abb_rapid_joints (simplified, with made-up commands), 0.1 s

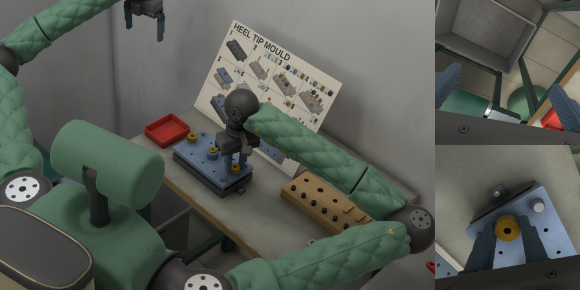R joints 89 35 -71 127 -80 105 36, 550 -39 73, -1 0 -100, -84 54 1, 30. L joints 95 57 -69 90 93 -115 34, 797 453 189, 0 0 -100, 0 -100 0, 110. Torso joints 447. Camera -594 -631 1283, 65 37 -66, 54 -84 6
T_ROB_R: MoveAbsJ [89.1,35.0,-71.2,127.2,-79.5,104.7,36.2], v10, fine, tool0;
T_ROB_R: g_MoveTo 29.8;
T_ROB_L: MoveAbsJ [95.2,56.6,-68.8,89.9,92.8,-115.2,34.4], v10, fine, tool0;
T_ROB_L: g_MoveTo 110.0;
Set_torso [446.6];

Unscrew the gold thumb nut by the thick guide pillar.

T_ROB_R: MoveAbsJ [89.1,35.0,-71.3,127.1,-79.5,104.7,36.2], v10, fine, tool0;
T_ROB_R: g_MoveTo 25.9;
